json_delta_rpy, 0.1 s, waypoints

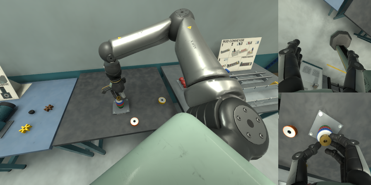R 487 -163 115, 0 0 -100, 99 12 0, 23, tips 0 -18 143, 23 22 147, 0 22 146, -23 6 142. L 344 443 354, 0 0 -100, 0 -100 0, 126, tips 0 76 145, 23 -74 147, 0 -74 147, -23 -74 147. Base. Head -36 50. Camera 116 -45 602, 52 -38 -77, -59 -81 0

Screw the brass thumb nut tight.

{"right": {"position": {"x": 0.9, "y": 2.0, "z": -0.5}, "rotation": {"roll": 0.0, "pitch": 0.0, "yaw": 13.7}, "grip": 0.21, "thumb": {"thumb_x": 0.0, "thumb_y": -3.3, "thumb_z": 0.0}, "index": {"index_x": 0.0, "index_y": 2.2, "index_z": 0.0}, "middle": {"middle_x": 0.0, "middle_y": 2.4, "middle_z": 0.0}, "ring": {"ring_x": 0.0, "ring_y": 4.5, "ring_z": 1.0}}, "left": {"position": {"x": 0.1, "y": 1.1, "z": -0.4}, "rotation": {"roll": 0.0, "pitch": -0.1, "yaw": 0.0}}, "base": {"forward": -0.1, "left": -0.2, "turn_left": 0.0}, "head": {"pan": 0.4, "tilt": 0.0}}
